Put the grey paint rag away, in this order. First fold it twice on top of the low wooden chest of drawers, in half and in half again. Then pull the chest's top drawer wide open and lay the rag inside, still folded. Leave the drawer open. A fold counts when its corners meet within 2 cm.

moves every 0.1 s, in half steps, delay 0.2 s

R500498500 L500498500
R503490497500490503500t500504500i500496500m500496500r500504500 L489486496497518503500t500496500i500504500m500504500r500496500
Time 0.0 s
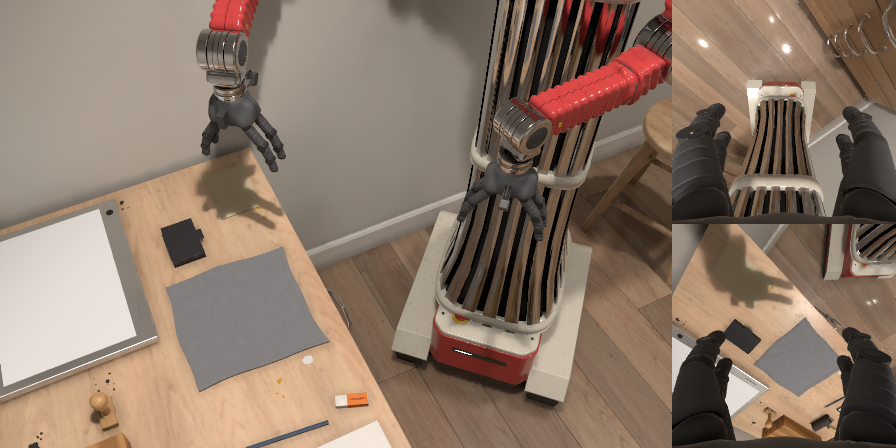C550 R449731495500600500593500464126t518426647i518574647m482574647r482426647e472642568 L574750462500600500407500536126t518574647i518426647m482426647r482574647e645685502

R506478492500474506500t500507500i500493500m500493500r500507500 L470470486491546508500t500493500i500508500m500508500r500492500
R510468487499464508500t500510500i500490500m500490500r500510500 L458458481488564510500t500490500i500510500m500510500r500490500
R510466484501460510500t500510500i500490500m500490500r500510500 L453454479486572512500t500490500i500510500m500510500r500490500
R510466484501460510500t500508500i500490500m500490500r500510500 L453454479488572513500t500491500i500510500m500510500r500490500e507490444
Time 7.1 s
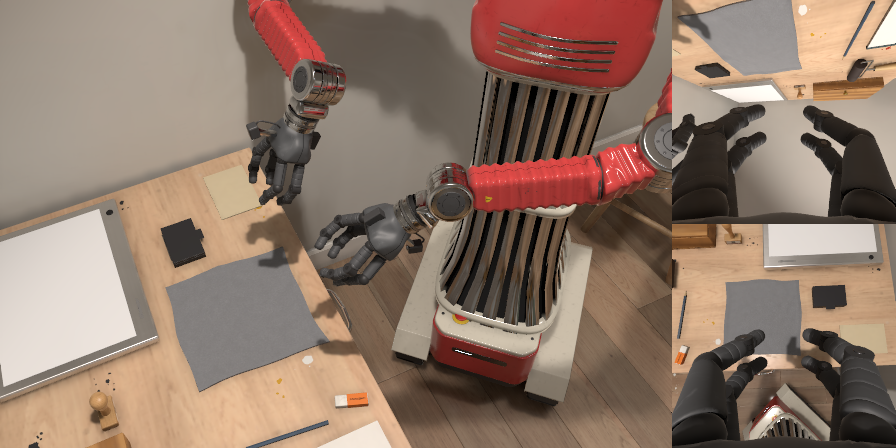C550 R463733469454587480461500592041t518471647i518529647m482529647r482471647e463678558 L493732424419557489514501401042t518529647i518471646m482471646r482529646e622686435

R500542503e497544497 L501542502e500550494
R498544501e497544497 L500542500e500552494
R500544500e497544497 L500542500e500552494
R501540502e497542497 L501540502e500550494
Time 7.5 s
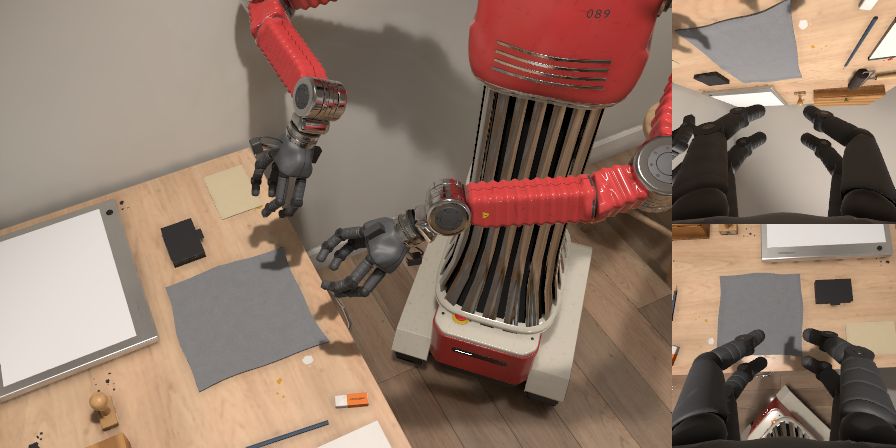C550 R463742469454587481461500592041t518471647i518529647m482529647r482471647e462687558 L493742424419557489514501401042t518529647i518471646m482471646r482529646e622696434

R501540502501500502500e497542497 L501540502e500550494
R501538502e497540497 L500538500e500548494
R500536500e496540498 L500538500e500550494
R498538501e497540500 L501538502e502552493
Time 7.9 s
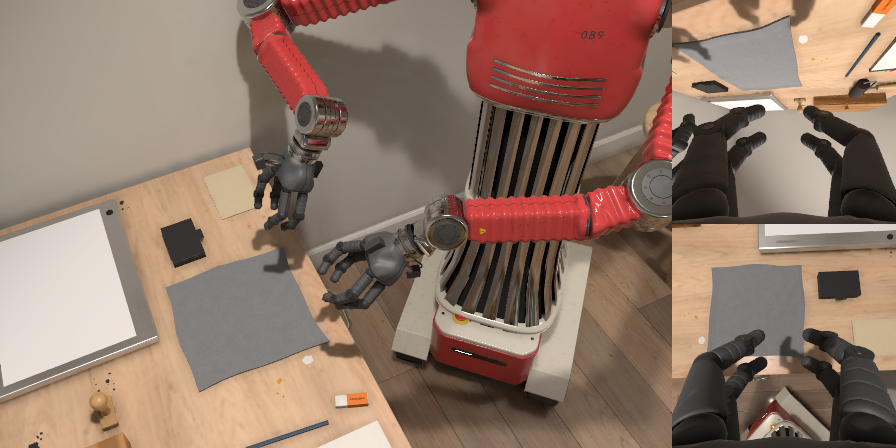C550 R463750469454587481461499592041t518471647i518529647m482529647r482471647e462693558 L493749424419557489514501401042t518529647i518471646m482471646r482529646e622704433

R500538500e497538500 L501536502e502548493
R501538502e497538500 L501536502e499546493
R501534502e497536500 L501536502e499548493
R501536502e497536500 L500536503e499548493
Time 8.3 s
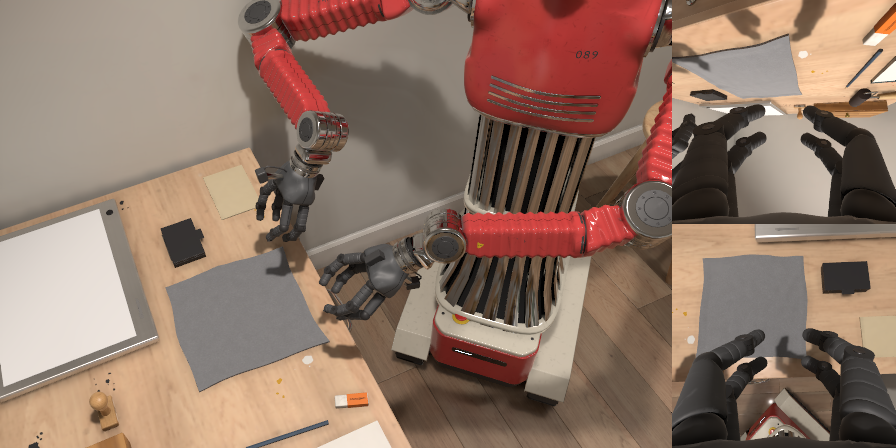C550 R463759469454587481461499592041t518471647i518529647m482529647r482471647e461702557 L493758424419557489514501401042t518529647i518471646m482471646r482529646e622714432

R501536502e496536498 L500534503e499548493
R500530500e494534500 L500528500e499546490
R500524500e494532500 L500524500e501544489
R500516500e496524501 L500516500e501534492
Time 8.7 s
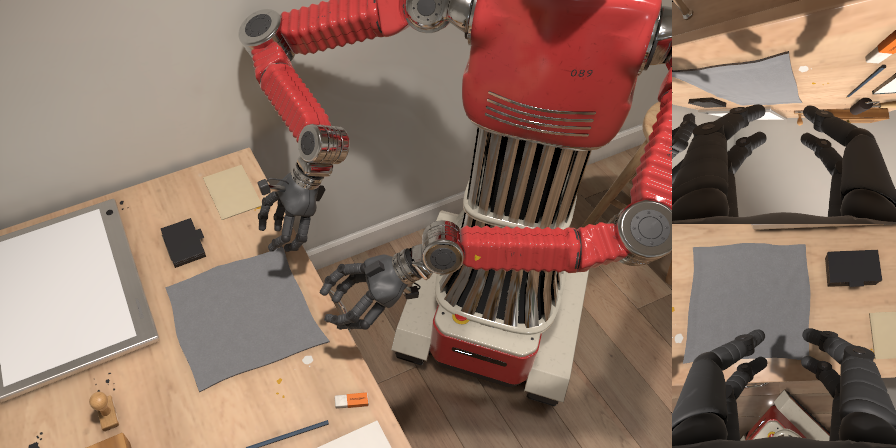C550 R463767469454587481461499592041t518471647i518529647m482529647r482471647e460711557 L493767424419557489514501401042t518529647i518471646m482471646r482529646e622726430

R501508502e498514501 L500508500e500518497
Re500506503 Le500508500
R501500502
hold
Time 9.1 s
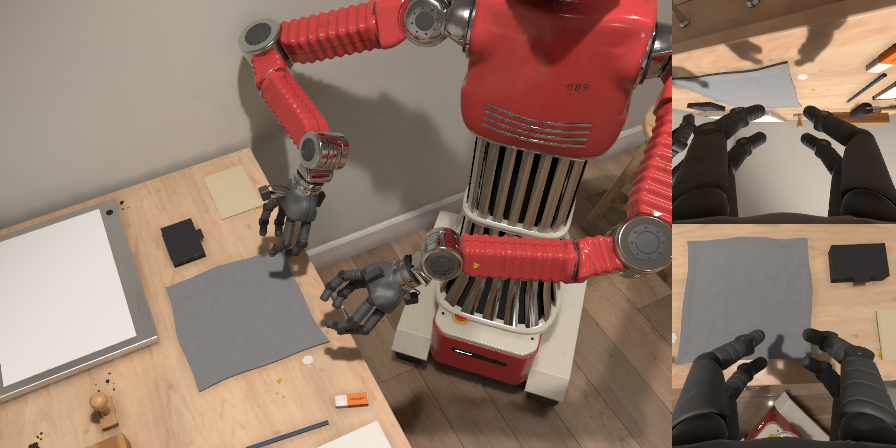C550 R463770469454587481461500592041t518471647i518529647m482529647r482471647e459714557 L493769424419557489514500401042t518529647i518471646m482471646r482529646e622731429

hold
hold
R486524536497500500500 L464524501497500500500
R474552565 L432550500
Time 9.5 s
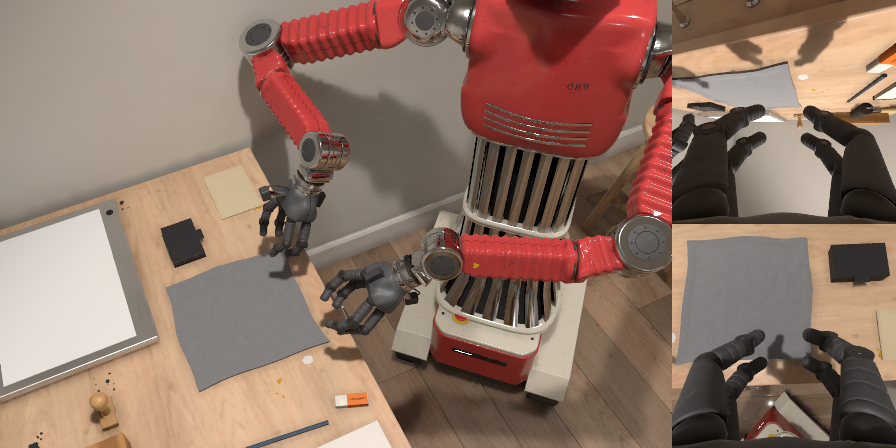C550 R463770469454587481461499592041t518471647i518529647m482529647r482471647e459715556 L493769424419557489514501401042t518529647i518471646m482471646r482529646e622731429

R473564555 L439562502
R484562521 L469560498
R493550504 L490552495
R497538503 L494538500
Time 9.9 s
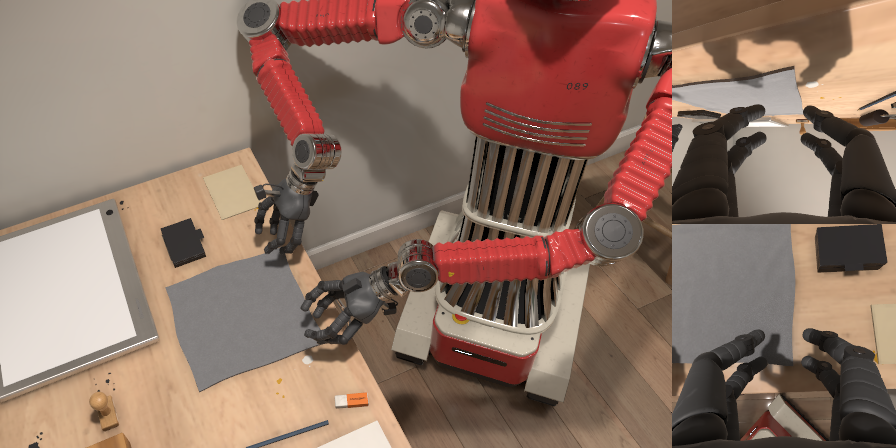C550 R458780478454586480461501592041t518471647i518529647m482529647r482471647e459706564 L482779424419557488514499401042t518529647i518471646m482471646r482529646e612732435

R498526501 L498526501
R503522500 L502522499
R501514502 L500512500
hold
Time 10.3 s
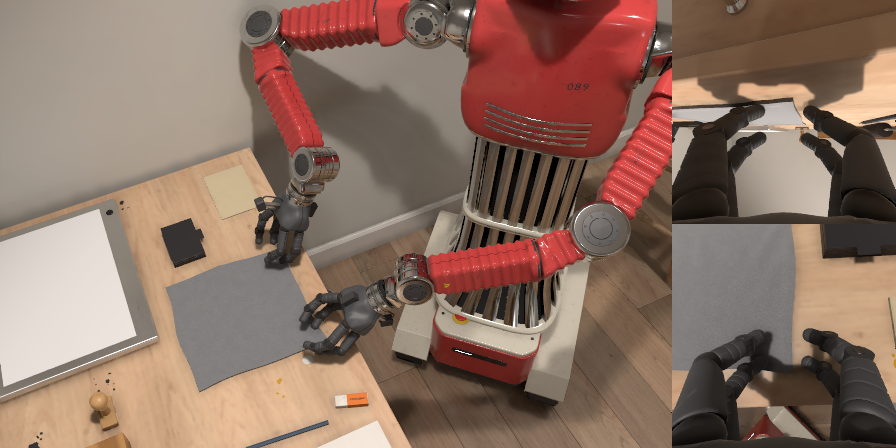C550 R457788478454586480461501592041t518471647i518529647m482529646r482472646e460710564 L481787424419557488514500401042t518529647i518471646m482471646r482529646e608734440

Li500500501
Rm500499501
R501512502t500502500i500498500r500500501 Lt500498500i500500501m500502500r500498500
R503508500t500505500i500495500m500496501r500504501 L502506499t500495500i500503501m500505500r500495500
R503504497t500505500i500495500 L501502502t500494500i500504501
R505504493t500505500i500495500m500495500r500504500 L500502506t500495500m500505500r500495500
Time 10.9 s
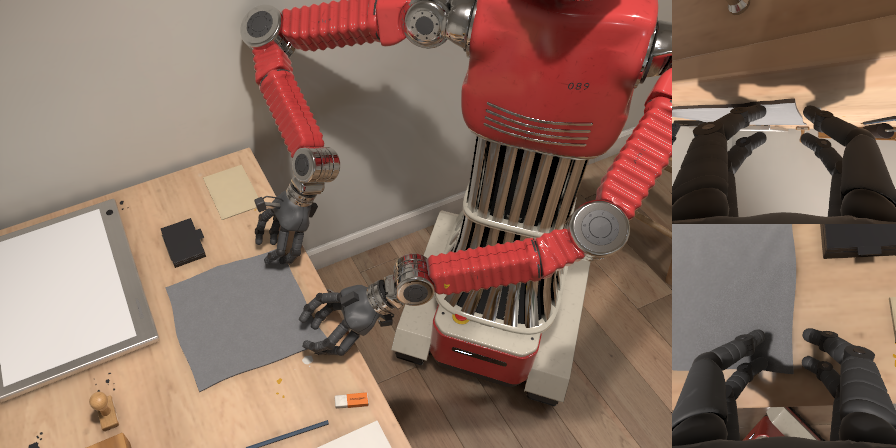C550 R457788478454586480461501592040t518472647i518528647m482530646r482472646e460711564 L481787424418557489514500401039t518528647i518472646m482472646r482528646e608734440

R505504493t500505500i500495500m500494500r500505500 L499502508t500494500i500505500m500505500r500495500
R505504493t500505500i500495500m500494500r500505500 L499504508t500495500i500505500m500505500r500495500
R505504493t500505500i500495500 L499504508t500495500i500505500m500505500r500495500
R506504492t500505500i500495500m500494500r500504501 L499502508t500494500i500504500m500505500r500495500
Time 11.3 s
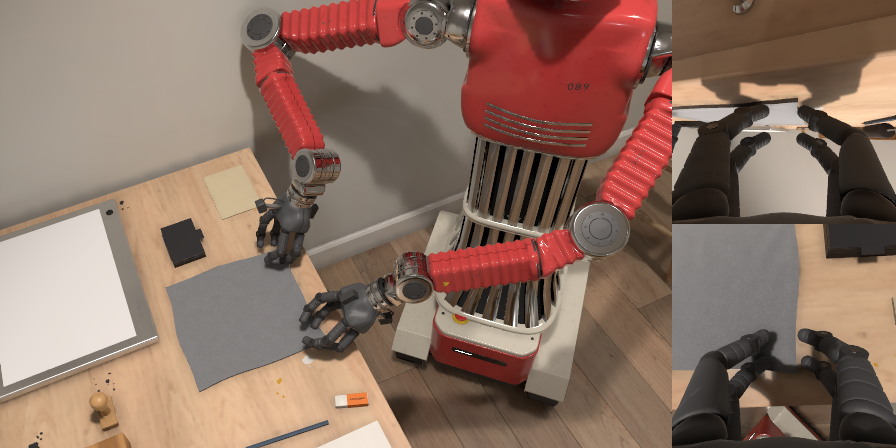C550 R458788477454586480461500592028t518478647i518523647m482528647r482476646e460712563 L481787425419557488514500401029t518521647i518476646m482477646r482523646e608735440

R505504490t500505500i500495500m500494500r500504501 L499502508t500494500i500504501m500505500r500495500
R505504490t500505500i500495500r500504501 L499504508t500494500i500504501m500505500r500495500
R505504493t500505500i500495500m500494500r500504501 L501502510t500494500i500503501m500505500r500495500
R505504493t500505500i500495500m500494500r500504501 L499502508t500494500i500504501m500505500r500495500
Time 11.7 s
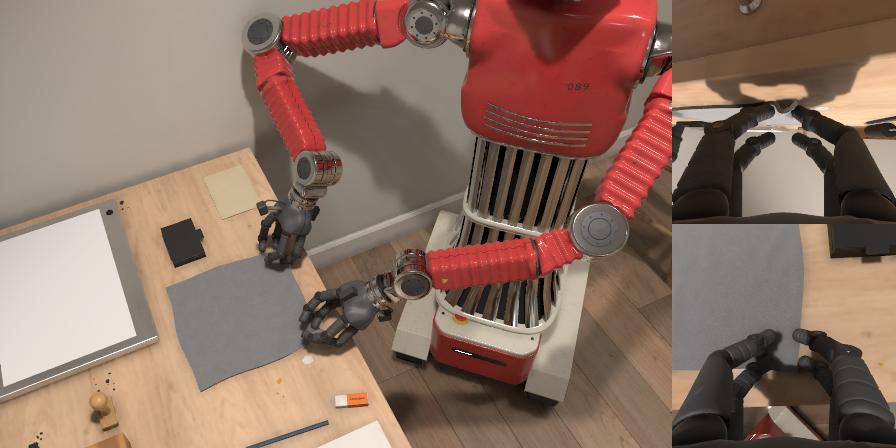C550 R459788475454586480461500592014t518486647i518516647m482524647r482484646e461715561 L481787427419557488514500401014t518513647i518483646m482484647r482516647e608736441

R505504493t500505500i500495500m500494499r500504500 L499504508t500494500i500504501m500505500r500495500
R503504495t500505500i500495500m500493499r500505500 Lt500494499i500504500m500505500r500495500
Rt500505500i500495500r500504501 Lt500497499i500505500m500505500r500495500
Rt500505500i500495500m500495500r500504501 Li500505500m500505500r500495500
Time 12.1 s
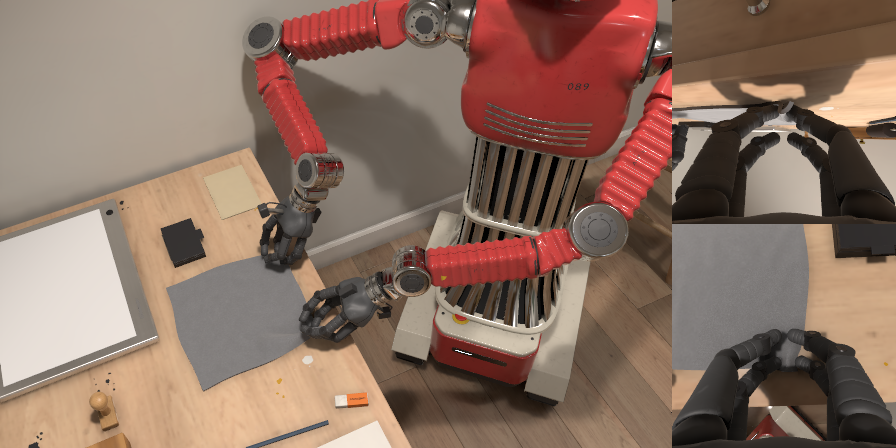C550 R460788474454586480461500592002t518492647i518510647m482520647r482490646e461717560 L480787429419557488514499401004t518509648i518489647m482489647r482511647e608736441

R500500503t500506499i500494499m500495500r500504500 L501502502i500501500m500505500r500495500
R500492503t500505499i500493499m500495500r500505500 L500492500m500505500r500495500
R500482503i500492499m500494500r500505500 L500480500m500506499r500494499
R502464499m500493499r500506499 L502462496t500491496i500510496m500510495r500490495
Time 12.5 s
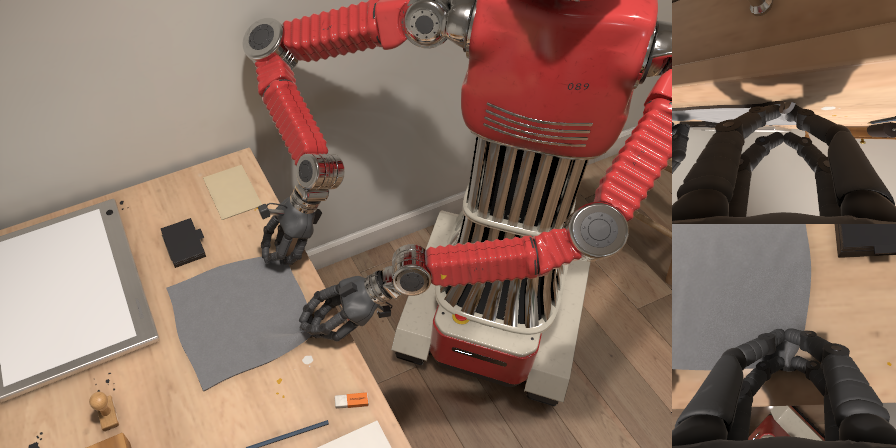C550 R460788473454586480461501592000t518495647i518508648m482515647r482493647e461717560 L480787429419557488514499401004t518510648i518490647m482493647r482507647e608736441

R503448495m500492499r500506499 L505446490t500480490i500526487m500525485r500475485
R503438492m500491499 L507438484t500471483i500538476m500537473r500463473
R505438490t500507497i500489495m500491496r500509496 L510438481t500469480i500541472m500539470r500461470
R503456495t500516492i500475487m500478489r500522488 L507458489
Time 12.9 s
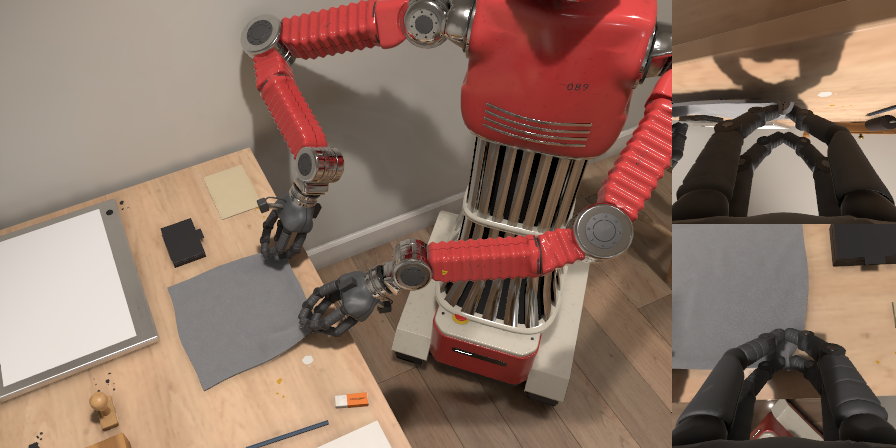C550 R460782473454586480461501592000t518495648i518507649m482514648r482495648e460714560 L481780428419557488514499401002t519508647i518490647m482495647r482505647e610734438

Rt500526484i500463475m500465478r500535476 L503482495
Rt500532479i500456466m500457470r500542468
Rt500531479i500456466
Rr500541468 L501498502
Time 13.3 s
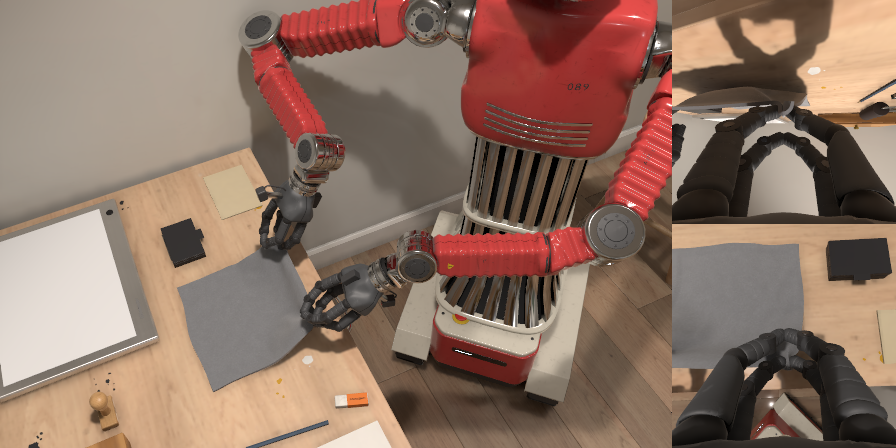C550 R461773471454587480461501592000t518496647i518506648m482512648r482496648e459712560 L482772425419557488514499401001t519507647i518490646m482495646r482505646e611730435

hold
hold
hold
hold
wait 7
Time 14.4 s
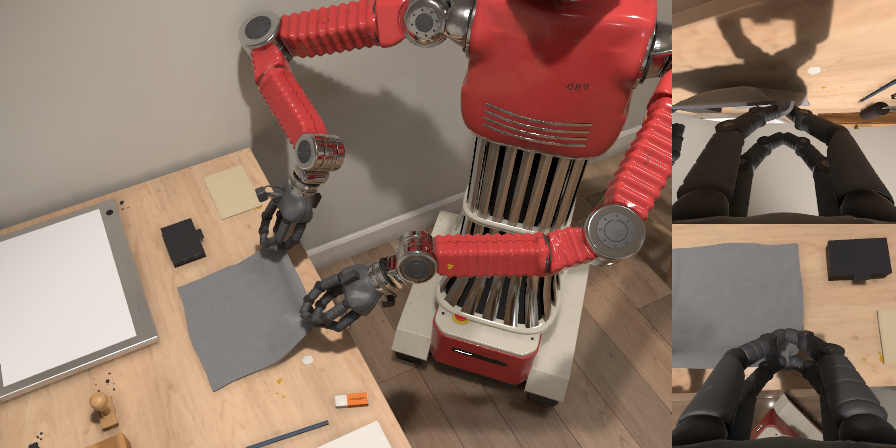C550 R461773471454587480461501592000t518497647i518506648m482512648r482496647e459712560 L482772425419557488514499401001t519507647i518490646m482495646r482505646e611730435

hold
hold
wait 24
R507452502500498497500 L514454501498500507500
R515408503502498493500 L528410502499500514500
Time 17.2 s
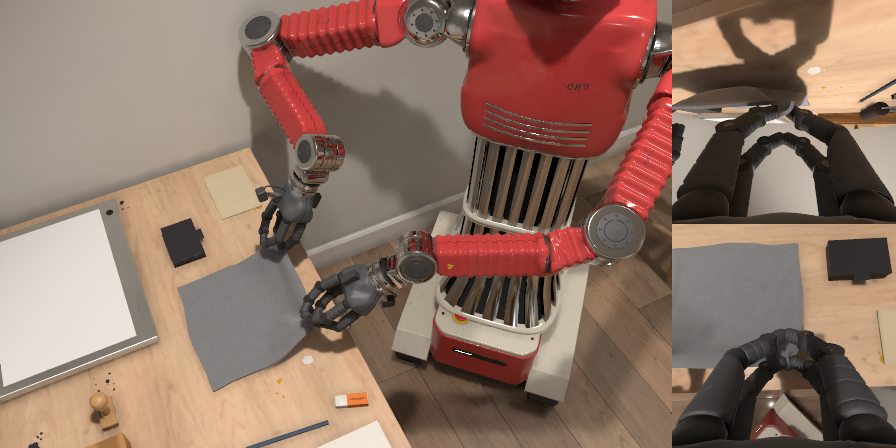C550 R461773471454587480461501592000t518497647i518506648m482512648r482496647e459712560 L482772425419557488514499401001t519507647i518490646m482495646r482505646e611730435

R520382502503500492500 L537386500497500518500
R518392503505500493500 L535392501496500517500
R515392503505500493500 L534392500496500517500
R518390503503500492500 L537390500499500517500
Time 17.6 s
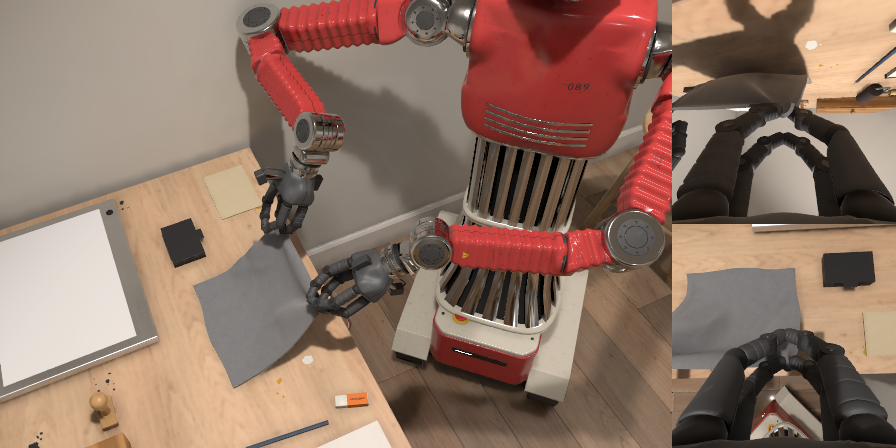C550 R464756472458589481460501592000t518497647i518506648m482512648r482496647e458706559 L487755425414549487514499401001t519507647i518490646m482495646r482505646e621729428

R518388503503500492500 L537388500499500517500
R514396501505500493500 L530396498497500518500
R499418496503500495500e495496457 L516416491496500517500
R481454490503500495500e496482477 L497448484498500513500
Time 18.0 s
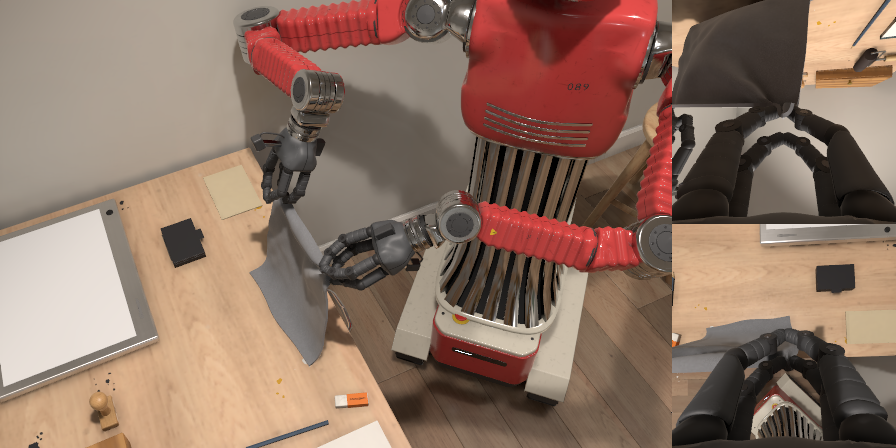C550 R467736472463591482460501592000t518497647i518506648m482512648r482496647e457705554 L493735426409540487514500401001t519507647i518490646m482495646r482505646e627726424

R461496486e497476503 L473488481
R453526482e499482517 L458524478
R448548482500500506500e501494520 L450550475498500501500
R446558480496500511500e503504519 L447560472497500503500
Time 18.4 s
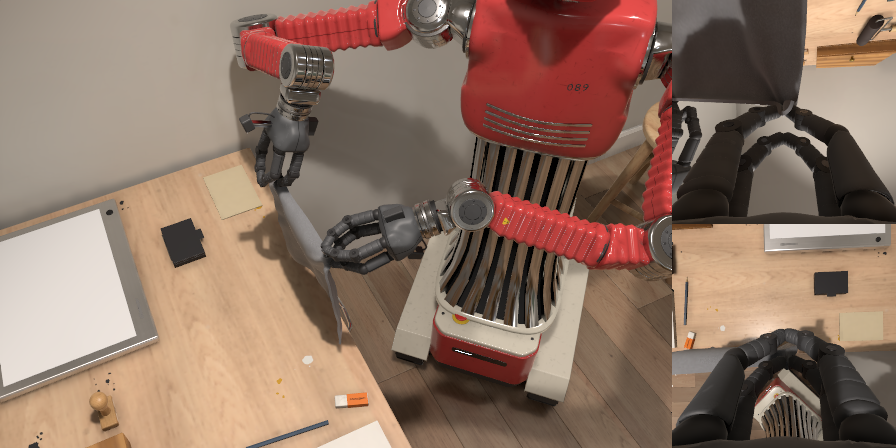C550 R463727469466593484460501592000t518497647i518506648m482512648r482496647e456702550 L492725423406531487514500401001t519507647i518490646m482495646r482505646e626724424

R443566480495500515500e503506519 L444568471498498504500
R443570480493500516500 L445570473498498504500
R452572483493500519500 L454574476498500504500
R460576487491500521500 L462576480498500504500
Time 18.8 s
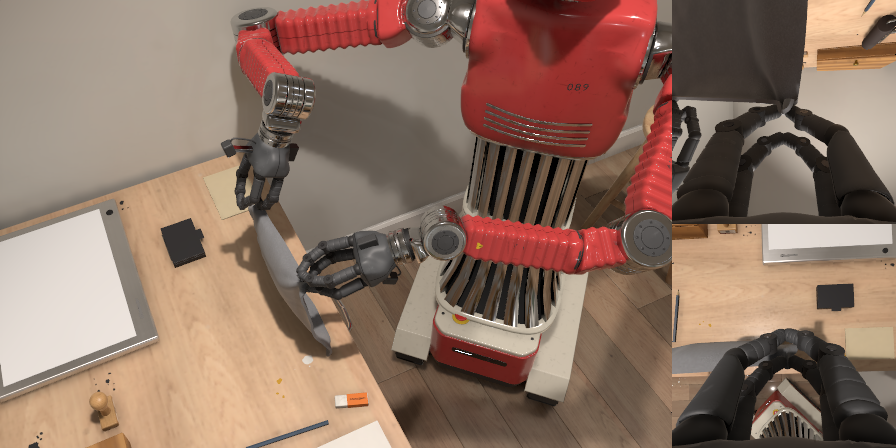C550 R453737464461590483460501592000t518497647i518506648m482512648r482496647e456703552 L482736419405529487514500401001t519507647i518490646m482495646r482505646e619726428

R472578492491500523500 L473580484497498505500
R480578496491500523500 L481578487497498505500
R490550501493498516500 L494550492
L499518496
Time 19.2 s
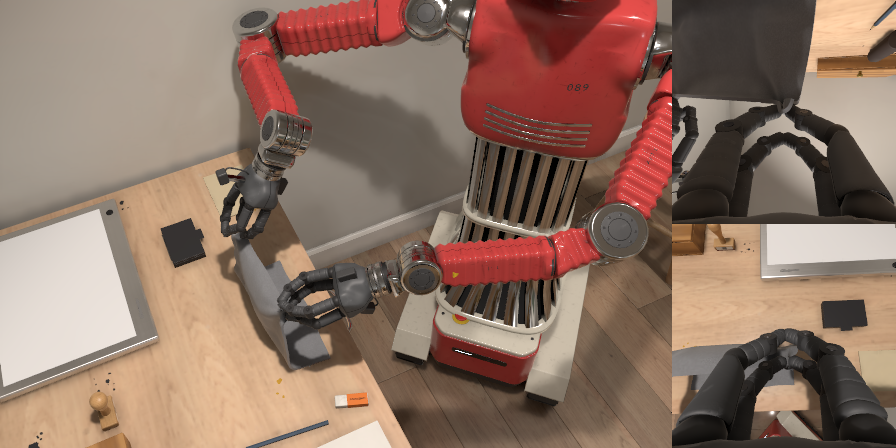C550 R444755460447582477461500592000t518497647i518506648m482512648r482496647e457708554 L472754415404525487514500401001t519507647i518490646m482495646r482505646e609729436

hold
hold
hold
hold
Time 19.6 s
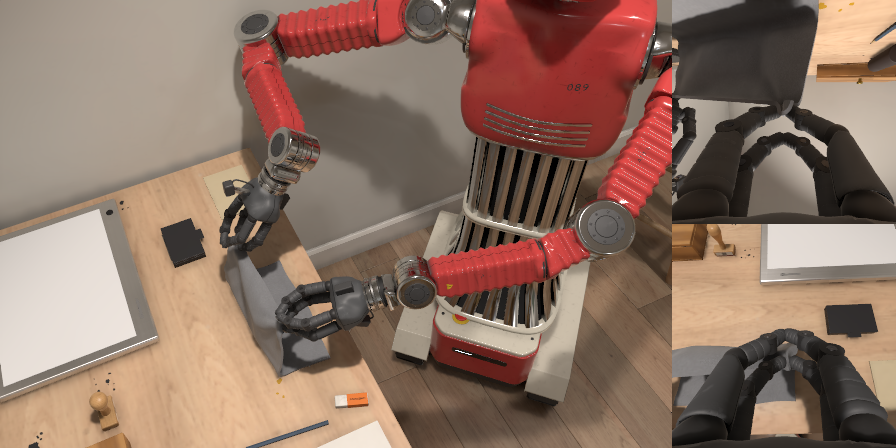C550 R443759460444579475460501592000t518497647i518506648m482512648r482496647e458708555 L471758414404524486514500401001t519507647i518490646m482495646r482505646e608730437

hold
hold
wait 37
R519528510 L514528501501500489500
R538558517 L526558506502500480500
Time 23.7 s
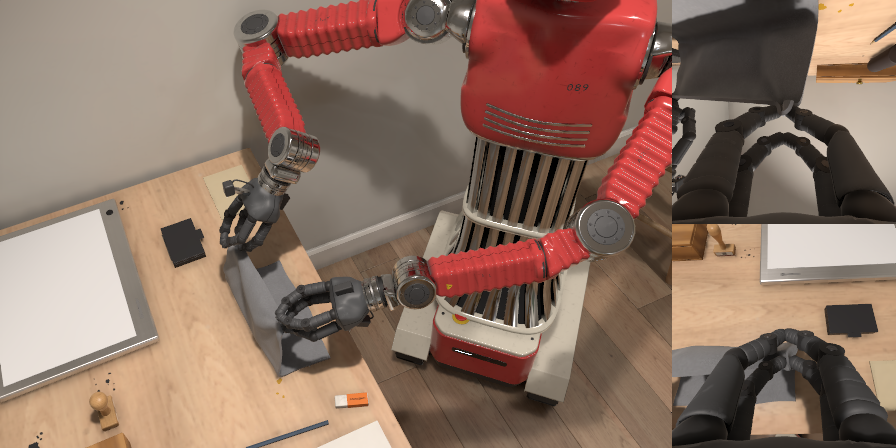C550 R443759460444579475460501592000t518497647i518506648m482512648r482496647e458708555 L471758414404524486514500401001t519507647i518490646m482495646r482505646e608730437

R549576521 L533574508502498475500
R548574522 L530576511502498475500
R538572520502500496500 L523570509503500476500
R530570517503500492500 L521564506503500479500
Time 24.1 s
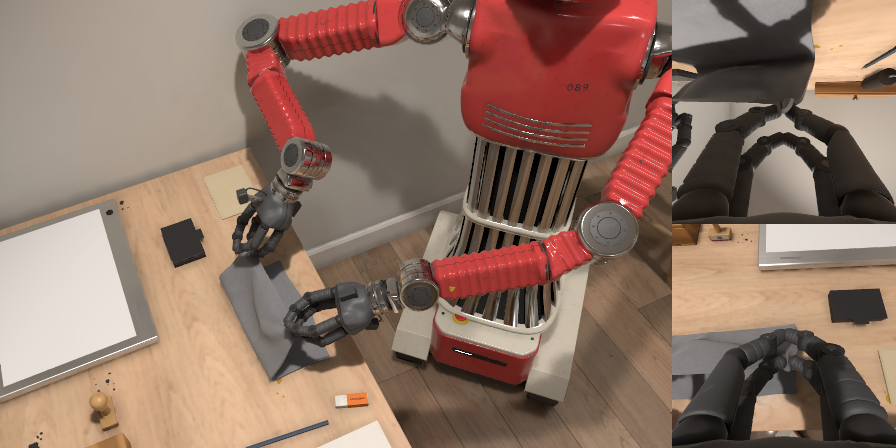C550 R451770463444579475460501592000t518497647i518506648m482512648r482496647e459713555 L476770416408536486514500401001t519507647i518490646m482495646r482505646e610731436

R522556513 L520548504501500486500
R519542513503500497500 L519536507499500490500
R512522508 L514518504
hold
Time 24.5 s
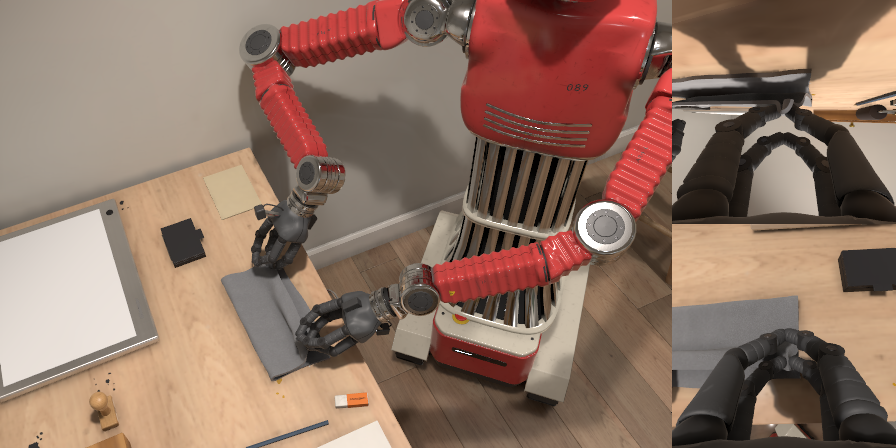C550 R456782465446581476461501592000t518497647i518506648m482512648r482496647e460717555 L480781418412547488514500401001t519507647i518490646m482495646r482505646e609730436

R501502504
hold
hold
hold
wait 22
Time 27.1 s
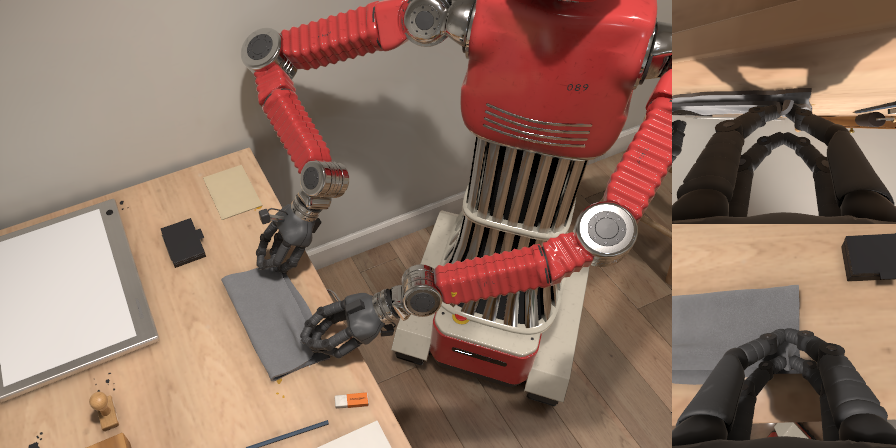C550 R458785466447581477461501592000t518497647i518506648m482512648r482496647e460719554 L481784419413548488514500401001t519507647i518490646m482495646r482505646e610731436

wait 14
R501500507t500527482i500460470m500461474r500537472 L503498495t500473482i500537475m500535474r500465474
R499500508t500508492i500480486m500479488r500517488 L503498492t500488491i500520488m500517488r500483488
R498502510t500485499i500510497m500506497r500487498 L503498492t500509498i500496498m500491498r500509498
R496502511t500479500i500524499m500518500r500475500 L505500490t500517500i500485501m500480501r500520501
R496502511t500479501i500525501m500522501r500475500 L505500490t499519501i500483501m500481502r500519502
R499500508t500485500m500516501r500482500 L503498495t500512501i500487502
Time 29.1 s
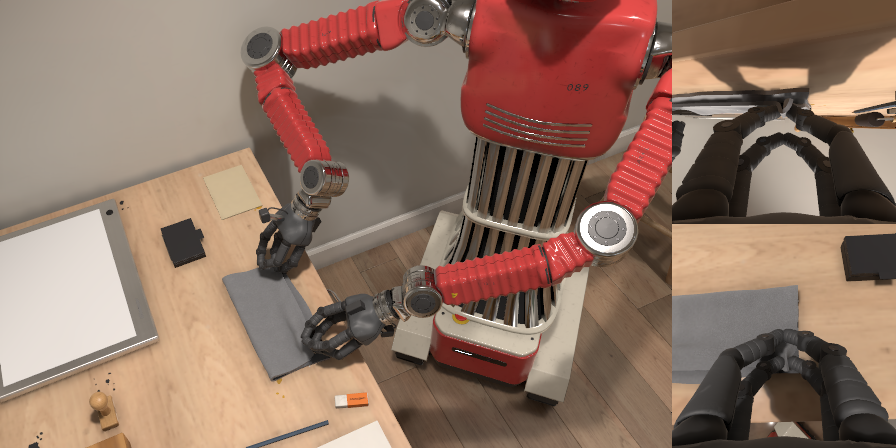C550 R457785467447581477461501592002t518489645i518507645m482512645r482489646e460718555 L481784418413549488514500401006t519511645i518488645m482492644r482508644e610731435

R498498507t500493500m500506500r500494500 L502496496t500503500i500495500
R498494507m500501500 L503492495
R496476511r500501500 L508476491i500501500
R495458507500500497500r500501500 L514460485
